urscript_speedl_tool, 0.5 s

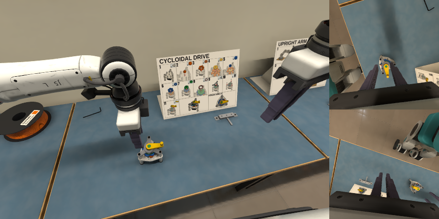R 269 270 223, 0 100 0, -92 0 -39, 13. L -86 401 235, 0 100 0, -11 0 99, 44. Base. Head -9 48. Camera 572, 0 74 67, 100 0 0

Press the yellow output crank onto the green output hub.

speedl(in_tool([0.000, 0.000, 0.000, 0.00, 0.00, 0.00]), a=5) # right
rq_move(229) # right
speedl(in_tool([0.228, -0.062, -0.115, 0.00, 0.00, 0.00]), a=5) # left
rq_move(57) # left
set_base([0.000, 0.000, 0.000])
set_head([0.00, 0.00])
